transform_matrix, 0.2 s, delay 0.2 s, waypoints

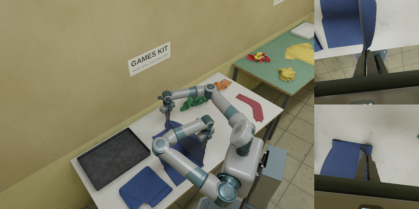R 693 -328 149, 0 0 -100, -41 -91 0, 5. L 306 -119 248, 0 0 -100, -41 -91 0, 4. Base. Camera 65 859 1625, 37 -61 -70, -88 -47 -6
right matrix: 0.914 -0.407 0.000 0.693 -0.407 -0.914 0.001 -0.328 -0.001 -0.001 -1.000 0.149; gripper: 0.005
left matrix: 0.911 -0.413 0.000 0.306 -0.413 -0.911 0.005 -0.119 -0.002 -0.004 -1.000 0.248; gripper: 0.004
base: 0.000 0.000 0.000

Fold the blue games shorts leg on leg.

right matrix: 0.912 -0.410 -0.003 0.683 -0.410 -0.912 0.008 -0.350 -0.006 -0.006 -1.000 0.157; gripper: 0.000
left matrix: 0.916 -0.401 -0.004 0.289 -0.401 -0.916 0.000 -0.155 -0.003 0.002 -1.000 0.264; gripper: 0.005
